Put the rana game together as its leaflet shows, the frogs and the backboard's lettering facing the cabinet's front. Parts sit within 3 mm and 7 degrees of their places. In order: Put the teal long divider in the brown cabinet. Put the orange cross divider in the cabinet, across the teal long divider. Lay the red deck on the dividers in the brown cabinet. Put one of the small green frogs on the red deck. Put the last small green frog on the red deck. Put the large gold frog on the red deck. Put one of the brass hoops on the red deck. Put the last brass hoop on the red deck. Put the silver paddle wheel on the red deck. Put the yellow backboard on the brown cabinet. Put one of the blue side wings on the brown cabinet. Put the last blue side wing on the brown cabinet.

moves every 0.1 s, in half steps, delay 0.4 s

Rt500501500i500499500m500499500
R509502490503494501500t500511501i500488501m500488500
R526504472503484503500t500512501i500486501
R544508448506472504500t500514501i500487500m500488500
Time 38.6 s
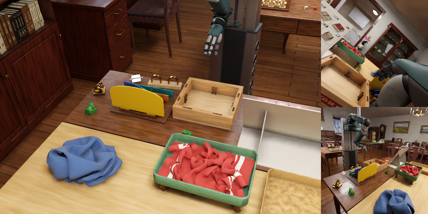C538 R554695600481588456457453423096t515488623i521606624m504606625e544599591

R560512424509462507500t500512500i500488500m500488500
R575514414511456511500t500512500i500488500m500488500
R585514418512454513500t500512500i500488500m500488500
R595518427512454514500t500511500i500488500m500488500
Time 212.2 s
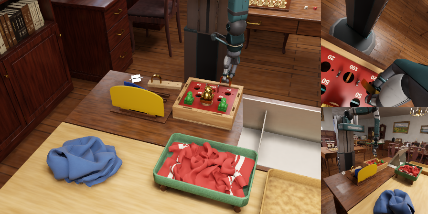C538 R565706558466579448546562564000t515538624i520553626m504554625e567557576

hold
hold
R497500499
R495502498
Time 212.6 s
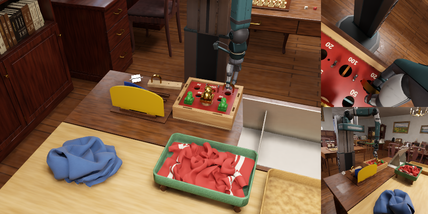C538 R567712557471579446540562568000t515538624i521553626m504554625e570566575

R494502496
R494502496
R497504497
R498506501
R499506503
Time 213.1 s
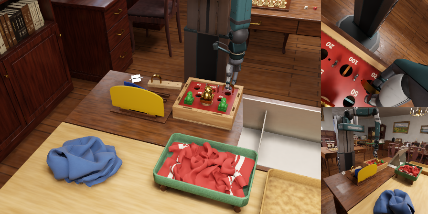C538 R566713557470579446541562567000t515538624i521553626m504554625e570566575

R499506503
R498506501
R498506501i500502499m500501500
R498506501
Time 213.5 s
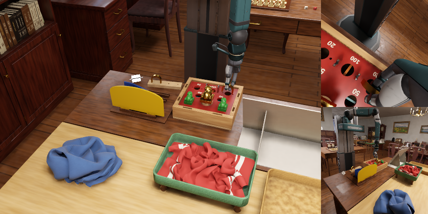C538 R566714556470579446541562567000t515538624i521553626m504554625e569567574

R501506502
R501508502t500502500i500497500m500499500
R501508502t499500500i500500501m500501500
R500500500
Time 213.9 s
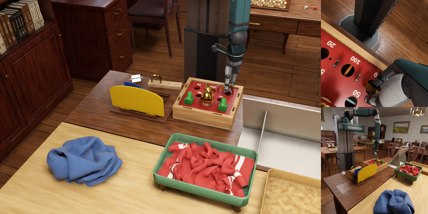C538 R565715556470579446541562567001t515538624i521554625m504554625e569568574

Rt500499500
hold
hold
hold
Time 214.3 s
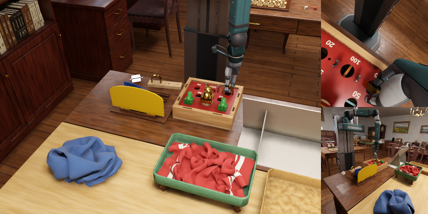C538 R566716557470579446541562567001t515539624i521554625m504555625e569569574

R500498500t500497500i500503500m500502500
R498496501t500486500i500515500m500514500
R501496502t500476500i499519500m500523500
R501496502i500521500
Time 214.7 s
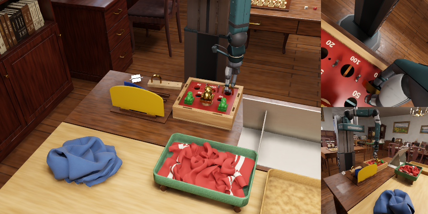C538 R566716556470579446541562567002t515538624i521555626m504556625e569569574

Rm500512500
R501498502
R502496504500498500500
R502488506
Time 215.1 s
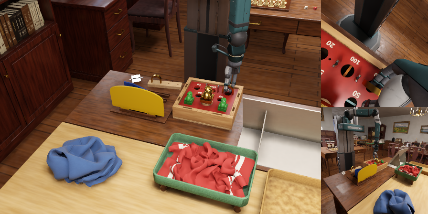C538 R566715557470579446541562567036t515521625i521571626m504573625e569568574

R502466504
R501446502
R500438500
R500444500
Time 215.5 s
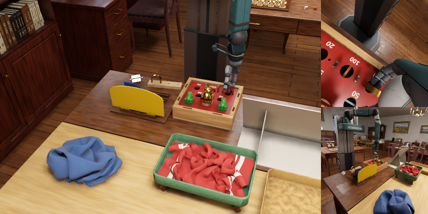C538 R566714557471579446540562568052t515514624i521580626m504580625e569568574

R500464500
hold
hold
hold
